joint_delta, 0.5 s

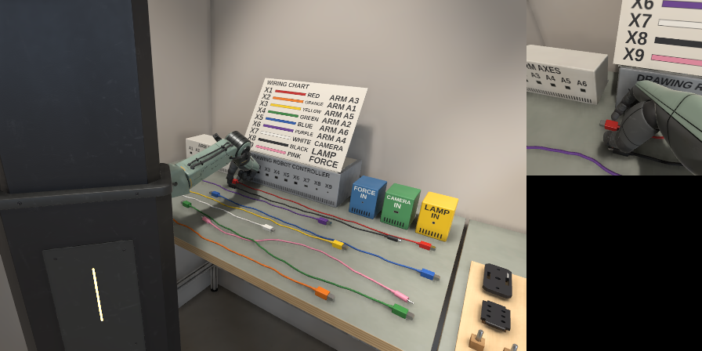R joints 57 6 98 25 -64 9, 485 -389 20, 43 27 -86, 52 -86 0, 16, tips 19 32 149, 20 80 150, 8 52 90, -14 49 80. Torso joints 702. Base. Camera -678 -115 493, 89 -30 -36, -30 -95 4

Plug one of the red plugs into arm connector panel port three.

R513513485533481445501t500500500i500500499m500500500r500500500 B500500500
